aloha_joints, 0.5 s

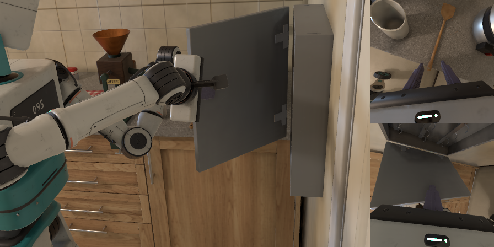R joints 113 31 -99 82 -28 43 -139, 544 62 319, 13 90 -42, -6 -42 -91, 0. L joints 47 -3 47 113 -51 -111 46, 387 547 56, 12 38 -92, 84 46 30, 57. Torso joints 377. Camera 716 -878 689, -22 88 -42, 98 21 -7
[0.829, -0.060, 0.815, 1.972, -0.883, -1.941, 0.799, 0.45, 1.964, 0.549, -1.726, 1.438, -0.488, 0.750, -2.429, 0.00, 0.377]

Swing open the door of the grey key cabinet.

[0.959, 0.001, 0.937, 1.817, -0.958, -1.893, 0.459, 0.45, 2.124, 0.509, -1.854, 1.675, -0.554, 0.472, -2.176, 0.00, 0.377]
